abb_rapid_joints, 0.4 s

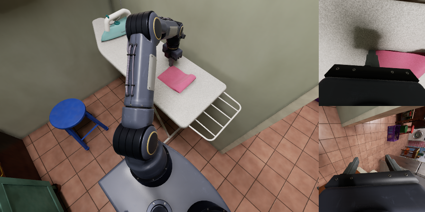R joints 17 4 -2 131 -164 1 47, 443 -316 1009, 68 0 -73, 73 0 68, 80. L joints 29 47 -1 63 -19 62 -22, 533 492 894, 0 0 -100, 0 -100 0, 0. Torso joints 538. Camera 19 49 1536, 35 37 -86, 73 -69 0
T_ROB_R: MoveAbsJ [17.3,3.6,-2.0,131.1,-164.1,1.3,46.6], vmax, fine, tool0;
T_ROB_R: g_MoveTo 80.2;
T_ROB_L: MoveAbsJ [28.8,46.6,-0.8,63.1,-19.2,61.5,-21.6], vmax, fine, tool0;
T_ROB_L: g_MoveTo 0.0;
Set_torso [538.3];

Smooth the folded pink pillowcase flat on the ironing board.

T_ROB_R: MoveAbsJ [17.3,3.6,-2.1,131.0,-164.1,1.3,46.6], vmax, fine, tool0;
T_ROB_L: MoveAbsJ [27.4,46.0,-1.0,65.3,-19.5,60.4,-19.8], vmax, fine, tool0;
T_ROB_L: g_MoveTo 0.4;
